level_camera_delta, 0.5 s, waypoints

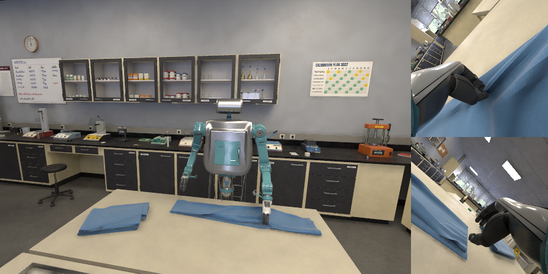R -168 685 1433, -12 76 -63, -13 -65 -75, 32, tips 15 23 124, 21 70 125, 4 70 125. L 394 760 1127, 0 100 0, 18 0 98, 0, tips 16 -36 124, 22 -51 126, 6 -51 126. Base. Camera 778, 0 18 98, 100 -1 0

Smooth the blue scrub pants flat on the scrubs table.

R500500499500500500499t500500500i500500500m500500500 L499494497500500500500t502472487i497521490m499510494 B500500500
